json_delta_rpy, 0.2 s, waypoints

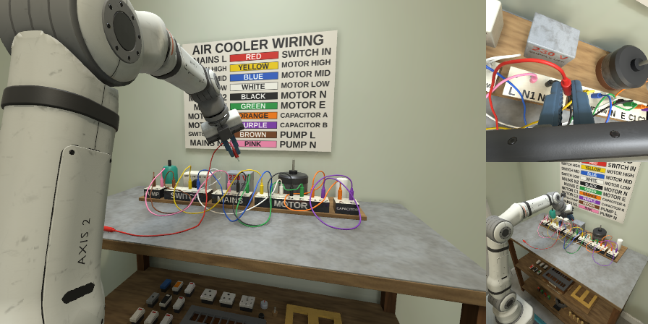R 661 -17 181, 60 -20 -78, 24 -88 41, 10. Camera -55 -208 248, 97 22 -14, 22 -97 0

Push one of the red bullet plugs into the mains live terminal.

{"arm": {"position": {"x": 14.3, "y": 23.8, "z": -0.4}, "rotation": {"roll": 9.3, "pitch": -4.1, "yaw": -2.0}, "grip": 0.00}}
